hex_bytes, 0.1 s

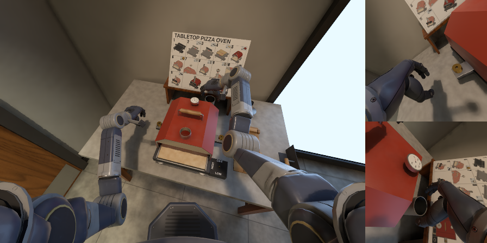R 159 559 590, 13 97 22, -86 0 52, 76, tips 15 1 124, 24 92 125, 6 92 125, -10 41 66, -22 39 60. L -232 619 470, 4 98 21, -17 21 -96, 39, tips 15 -20 124, 24 -74 125, 6 -74 125, -10 -41 66, -21 -39 59. Base. Head 0 53. Camera 762, 0 80 59, 100 0 0

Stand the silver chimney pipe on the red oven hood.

800800800800800800333800800800800800800800800800800800800800800800800800800800800800978800800800800800800800800800800800800800800800800800800800800
